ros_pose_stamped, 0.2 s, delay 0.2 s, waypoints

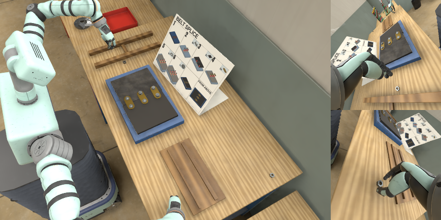R 416 -534 874, 0 -1 -100, 58 81 -1, 15, tips 13 20 104, 12 59 105, 5 37 62. L 470 270 1004, -1 1 -100, -42 91 1, 0, tips 11 -49 99, 17 -33 102, 4 -37 102. Base. Camera 290 -717 1887, 25 50 -83, 90 -44 0
right_pose: {position: {x: 0.4156, y: -0.5341, z: 0.8740}, orientation: {x: 0.304, y: 0.953, z: -0.004, w: 0.001}}
right_gripper: {position: 0.0153}
right_thumb: {thumb_x: 0.0126, thumb_y: 0.0197, thumb_z: 0.1041}
right_index: {index_x: 0.0125, index_y: 0.0588, index_z: 0.1048}
right_middle: {middle_x: 0.0054, middle_y: 0.0365, middle_z: 0.0620}
left_pose: {position: {x: 0.4704, y: 0.2695, z: 1.0042}, orientation: {x: 0.215, y: -0.976, z: -0.005, w: 0.004}}
left_gripper: {position: 0.0000}
left_thumb: {thumb_x: 0.0114, thumb_y: -0.0490, thumb_z: 0.0988}
left_index: {index_x: 0.0166, index_y: -0.0326, index_z: 0.1015}
left_middle: {middle_x: 0.0036, middle_y: -0.0365, middle_z: 0.1024}
base: {forward: 0.0000, left: 0.0000, turn_left: 0.000}

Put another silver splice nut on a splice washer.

right_pose: {position: {x: 0.4156, y: -0.5341, z: 0.8720}, orientation: {x: 0.305, y: 0.952, z: -0.004, w: 0.001}}
right_thumb: {thumb_x: 0.0125, thumb_y: 0.0199, thumb_z: 0.1041}
right_index: {index_x: 0.0132, index_y: 0.0578, index_z: 0.1048}
right_middle: {middle_x: 0.0054, middle_y: 0.0369, middle_z: 0.0617}
left_pose: {position: {x: 0.4703, y: 0.2696, z: 1.0042}, orientation: {x: 0.220, y: -0.976, z: -0.003, w: 0.005}}
left_thumb: {thumb_x: 0.0144, thumb_y: -0.0493, thumb_z: 0.0983}
left_index: {index_x: 0.0164, index_y: -0.0310, index_z: 0.1007}
left_middle: {middle_x: 0.0037, middle_y: -0.0369, middle_z: 0.1020}
base: {forward: 0.0003, left: 0.0002, turn_left: 0.000}
